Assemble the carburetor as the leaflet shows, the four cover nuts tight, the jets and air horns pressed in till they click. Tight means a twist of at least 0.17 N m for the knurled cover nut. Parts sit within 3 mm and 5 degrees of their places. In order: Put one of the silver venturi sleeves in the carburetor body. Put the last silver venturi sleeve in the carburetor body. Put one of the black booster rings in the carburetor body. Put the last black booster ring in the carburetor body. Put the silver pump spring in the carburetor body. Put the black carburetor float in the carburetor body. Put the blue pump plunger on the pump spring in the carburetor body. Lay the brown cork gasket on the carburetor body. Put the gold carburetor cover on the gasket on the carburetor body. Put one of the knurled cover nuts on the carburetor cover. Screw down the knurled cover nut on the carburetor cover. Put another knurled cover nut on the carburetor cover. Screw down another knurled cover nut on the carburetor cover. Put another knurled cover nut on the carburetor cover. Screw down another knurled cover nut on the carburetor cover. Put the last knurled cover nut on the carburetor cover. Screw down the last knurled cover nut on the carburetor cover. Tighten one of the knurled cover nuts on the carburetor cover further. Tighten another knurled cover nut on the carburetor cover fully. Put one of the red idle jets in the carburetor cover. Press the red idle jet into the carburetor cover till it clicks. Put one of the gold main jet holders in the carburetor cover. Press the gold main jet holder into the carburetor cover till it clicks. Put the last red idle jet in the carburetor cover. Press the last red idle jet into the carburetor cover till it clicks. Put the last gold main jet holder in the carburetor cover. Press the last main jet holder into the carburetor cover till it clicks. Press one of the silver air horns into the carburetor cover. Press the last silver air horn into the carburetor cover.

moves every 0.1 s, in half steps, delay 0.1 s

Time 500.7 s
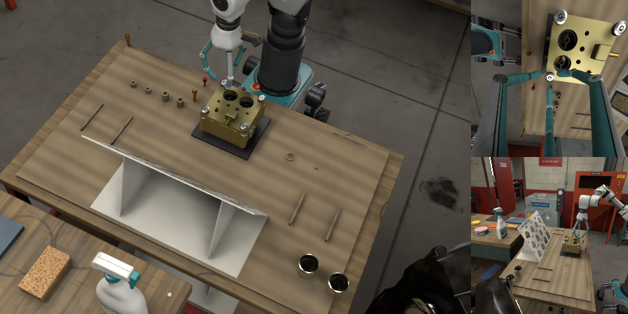C556 R511778499501600502428502431039t500474700i523512699m477513699e458699575

Ri500501500
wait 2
R517488511500492500500
R534480524500486500500t500503500i498499500m502499500
R561488542500476500500t500505500i496498500m503498500e510488501
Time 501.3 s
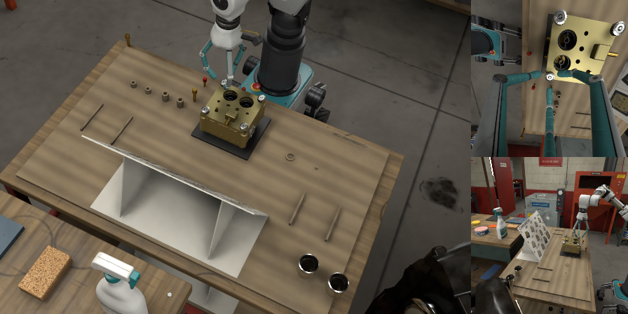C556 R511777500501600502429502430039t500474700i523513699m477513699e458699576

R578508555500472500500m503498500e512490497
R578544555502468500500m503498500e505504490
R565572546502466500500t500507498i492495498m508495498
R544586533502466500500t500501500i499499500m501500500
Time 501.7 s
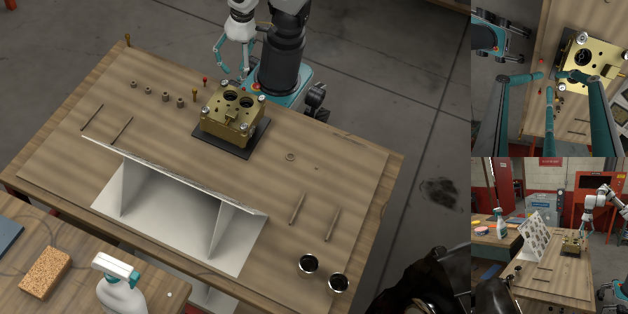C556 R522780507501600502440502420030t500479699i519511699m481511699e460698574

R526584522500466500500t500498501i501501501
R513570513500472500500t500496501
R507554508500480498500
R502534502500488500500
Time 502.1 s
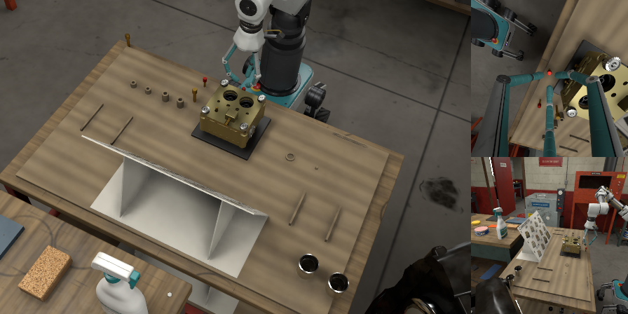C556 R526793511500600503455502411029t500479700i518511700m482511699e459704571

hold
hold
hold
hold
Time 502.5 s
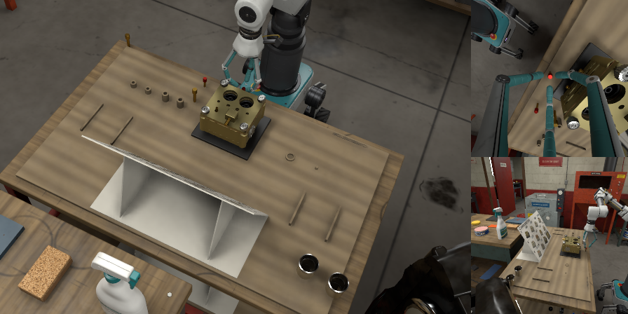C556 R526796511500600503459502409029t500479699i518511700m482511699e458705570

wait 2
R504502500
R506508498t500502500i499499500m501499501
R506518498t500503499i496497498m503498499e502506494
R506526498t500506498i492495497m507495498
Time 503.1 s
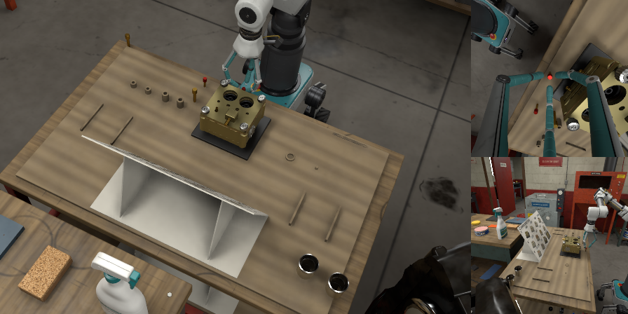C556 R527797511500600503459502409026t500480699i517509699m483510699e459705569

R504522500t500500501i500500501m500499500
R502512500t500498501i503502502m498501501
hold
Rt500502500i499500500m501500501
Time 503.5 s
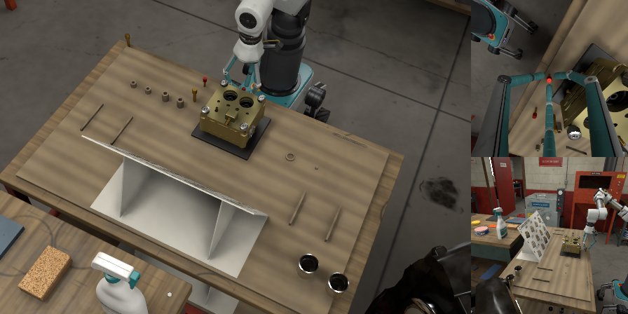C556 R527800510500600503459502409025t500481699i516509700m484509699e459706569

Rt500505499i494497498m505498499
R502498500t500502500i499499500m501499500
hold
Rt500501501i500500501m501499501
Rt500504500i496498500m504498500
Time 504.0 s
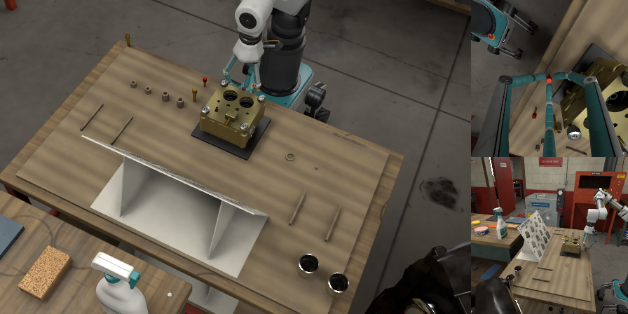C556 R527800510500600503459502409020t500484700i514508700m486508699e459706569

Rt500505500m504498500
Rt500505500i496498500m504498500
Rt500505500i496498500m504498500
Rt500501500i496497500m501500500
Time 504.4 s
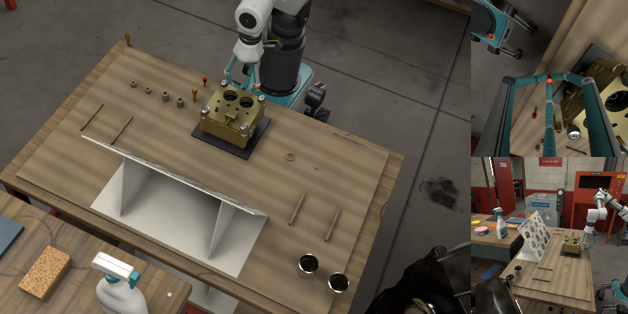C556 R527800510500600503459502409010t500489700i510506700m490506700e459706569

Rt500503498i496497498m504497498
Rt500507497i492495496m509495496
Rt500506498i494497497m507496497
hold
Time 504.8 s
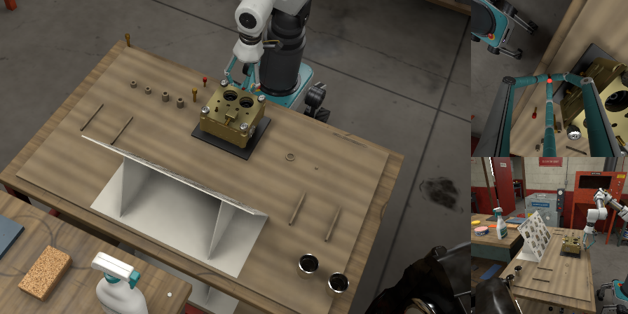C556 R527800510500600503459502409008t500490699i509505699m490506699e459706569

hold
R504474500500506498500i493496497m507496497
R504448498500512500500
R503414490500520500500m507495497
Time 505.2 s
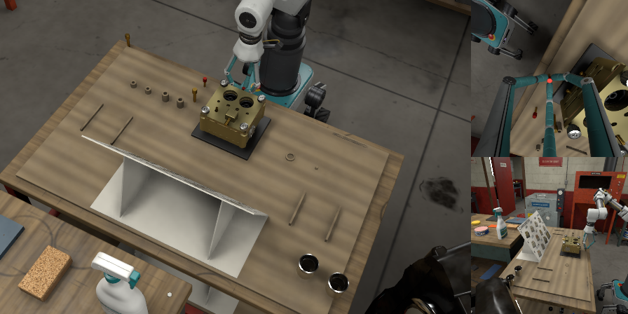C556 R527797510501600503456503410008t500490699i509505699m490506699e459705569

R503392480500522500500t500506498e521458517
R503380458500524500500m508495497
R504378436500526500500
R502392412500526500500
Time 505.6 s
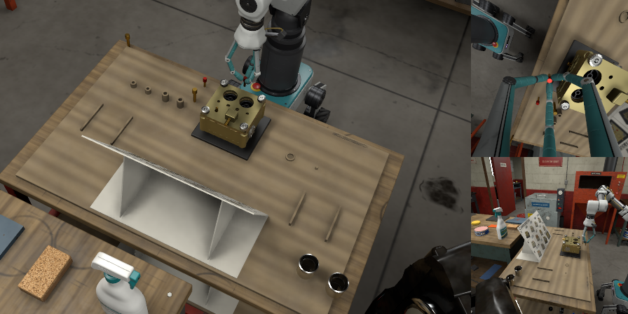C556 R527780504501600502445502416008t500490699i509505699m490505699e463698571

R501410394500526500500
R500436384500524500500e573504445
R500460384500526500500
R501486396500526502500
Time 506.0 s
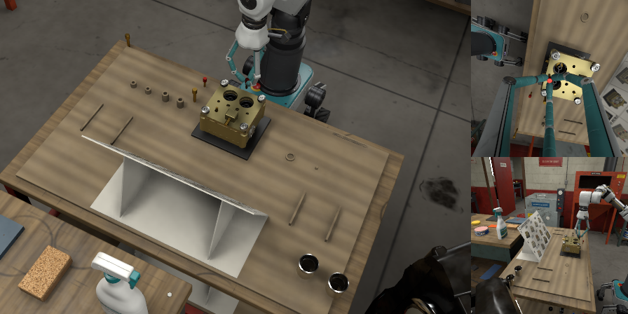C556 R527768487502600503434503425008t500490699i509505699m490505699e474698564

R500504412498526502500
R502518442498520502500
R502524468498516500500
R503520486498510500500
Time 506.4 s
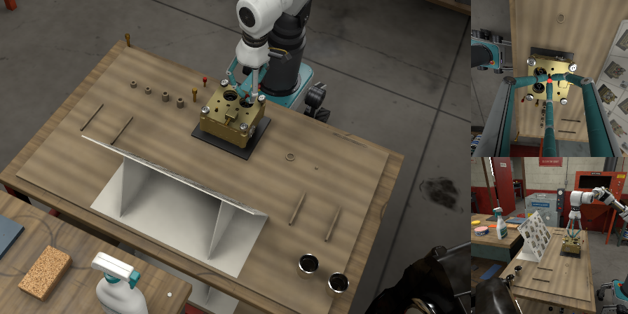C556 R526770476502600503425503434008t500490699i509505699m490505699e481702557

hold
hold
R502500502
hold
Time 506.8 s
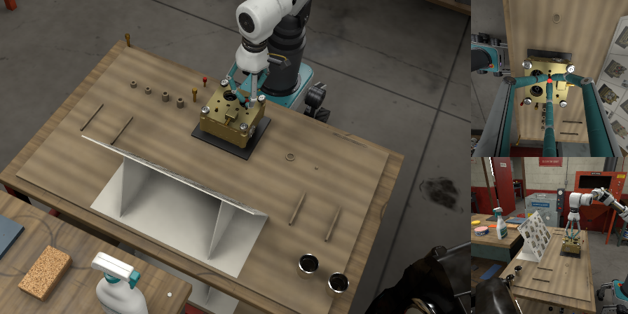C556 R526772475502600502424503435008t500490699i509505699m490505699e481702556

hold
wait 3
R504498500
R506500498498500502500
R508502497
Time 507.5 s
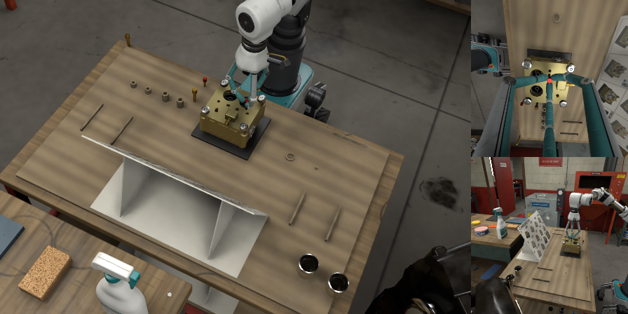C556 R526772475502600502424503435008t500490699i509505699m490505699e481702556

R510504497496500504500
R508506497
R506508498
R504510500
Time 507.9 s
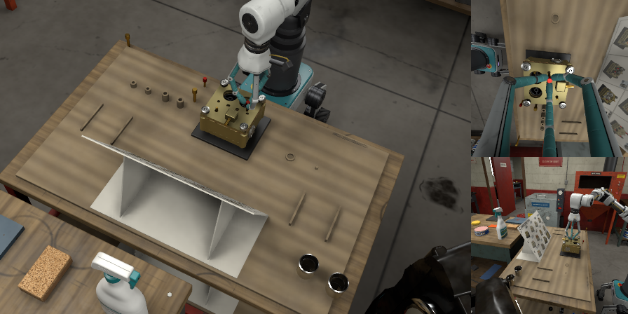C556 R527773474500600500424500435008t500490699i509505699m490505699e482702556

R502512500
R502514500
R502514500e502506494
R502514500i492496497m508496497
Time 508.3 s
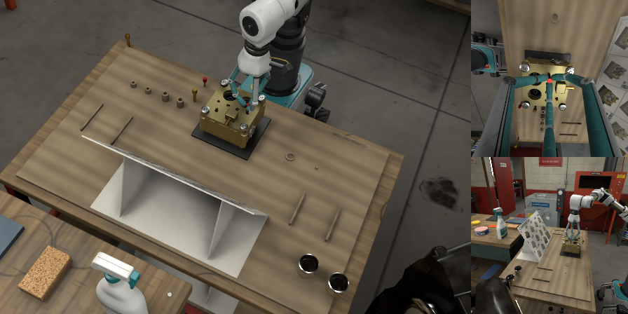C556 R527775474500600500424500435008t500490699i509505699m490505699e482703556

R504512500
R502498502
hold
hold
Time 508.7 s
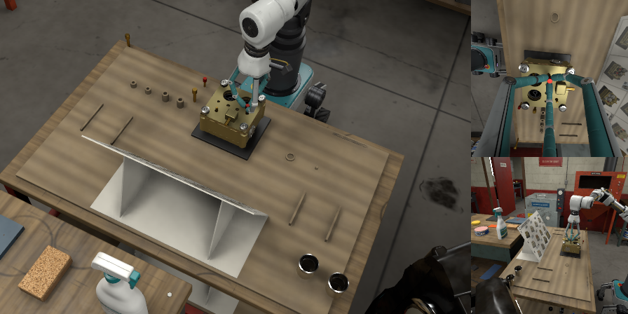C556 R527776474500600500424500435007t500491699i509505699m490505699e482703556

hold
hold
hold
R504498500
R504494500t500504499m509497497
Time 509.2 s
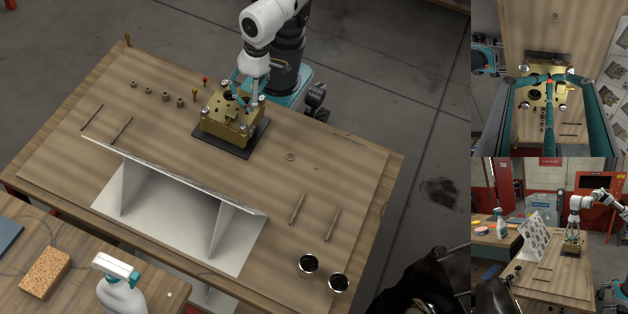C556 R527775474500600500424500435008t500491699i509506699m490505699e482703556

R504490502
R506488504
R508488505498500502500
R508496505
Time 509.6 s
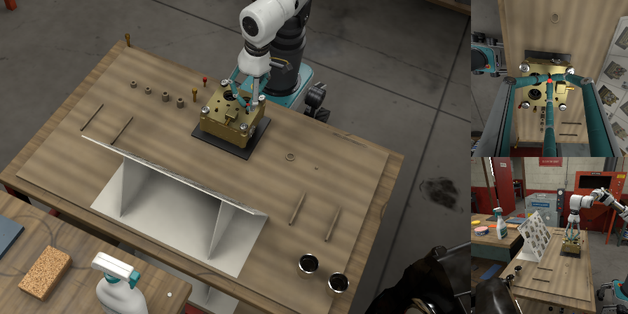C556 R527774474500600500424500435007t500491699i509505699m491506699e482702556

R508504503
R504508502
R502512500
R502512500
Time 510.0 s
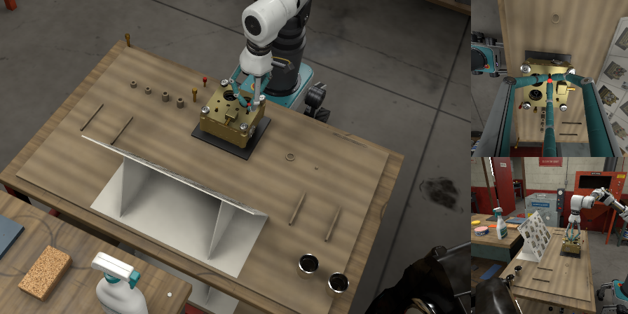C556 R528775474499600500424499435008t500490699i509505699m491506699e482702556

R502514502
R504514502t500505498i494496498m506496498
R502514502
R502512502i494497498m506496498
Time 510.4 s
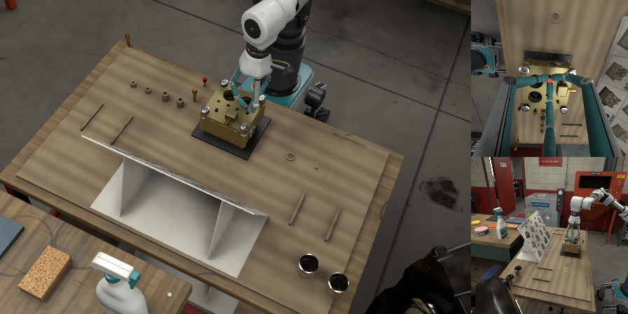C556 R528778474499600500424499435005t500492699i508504699m492505699e481703556

R502512502
R504514502
R504514502
R504510500
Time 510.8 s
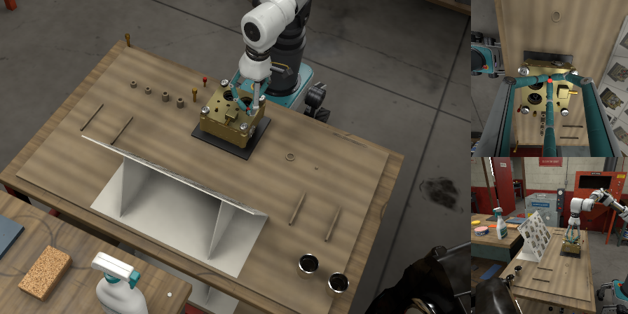C556 R528780474499600500424499435007t500491699i509505699m491506699e481704555

hold
hold
R504500502t500505499i491496497
hold
